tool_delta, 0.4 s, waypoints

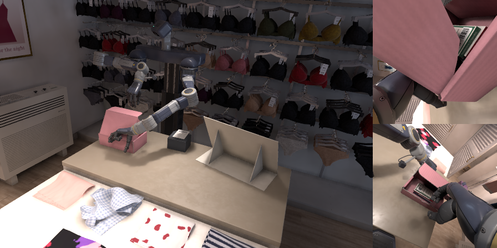R -281 602 1575, 0 100 0, -36 0 -93, 31, tips 15 24 124, 24 70 126, 6 69 126, -10 40 66, -21 39 59. L -338 763 1317, -43 85 -32, 83 22 -51, 96, tips 15 8 123, 24 -105 124, 7 -106 125, -10 -40 66, -21 -39 60. Base. Camera 820, 3 41 91, 100 -7 0

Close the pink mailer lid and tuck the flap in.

R496513478504501500508t500497500i500503500m500504500r500500500l500500500 L500500500500500500500t500500500i500501500m500500500r500500500l500500500 B500500500
